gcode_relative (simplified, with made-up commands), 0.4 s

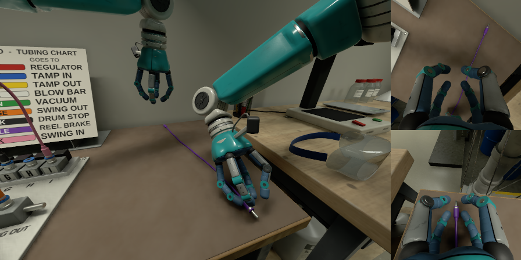R 338 -104 35, -70 -31 -64, 13 83 -54, 32, tips 0 -23 123, 23 0 123, 0 23 123, -23 0 123. L 565 121 174, 13 16 -98, 99 9 14, 32, tips 0 22 123, 23 0 123, 0 -23 123, -23 0 123. Base. Head 0 25. Camera 169 0 250, 91 0 -43, 0 -100 0

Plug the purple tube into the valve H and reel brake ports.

T1 G91 G1 X0.0 Y0.3 Z-16.4 A0.0 B0.0 C0.0 S31.8
